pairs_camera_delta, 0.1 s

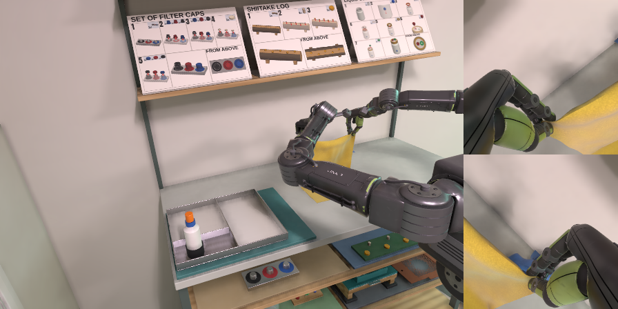R 514 -97 1264, 2 79 61, -51 -52 69, 0, tips 15 36 124, 24 47 124, 7 48 126, -10 43 56, -22 42 51. L 313 -56 1216, 1 79 62, 23 60 -77, 0, tips 15 -37 124, 25 -47 125, 6 -46 124, -10 -43 56, -22 -42 51. Base. Camera 699, -9 -91 -41

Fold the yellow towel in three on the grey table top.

R: position x=+0 y=+0 z=-2 grip=+1 thumb thumb_x=+4 thumb_y=+34 thumb_z=-17 index index_x=-6 index_y=-15 index_z=-8 middle middle_x=-3 middle_y=-17 middle_z=-11 ring ring_x=-1 ring_y=+0 ring_z=+0 little little_x=+1 little_y=-1 little_z=+1 | L: position x=+1 y=+1 z=-3 rotation rx=-0.8 ry=+0.1 rz=+0.0 thumb thumb_x=+5 thumb_y=-36 thumb_z=-18 index index_x=-7 index_y=+15 index_z=-8 middle middle_x=-2 middle_y=+15 middle_z=-9 ring ring_x=-1 ring_y=+0 ring_z=+0 little little_x=+1 little_y=+1 little_z=+0 | base forward=+0 left=+0 turn_left=+0.0
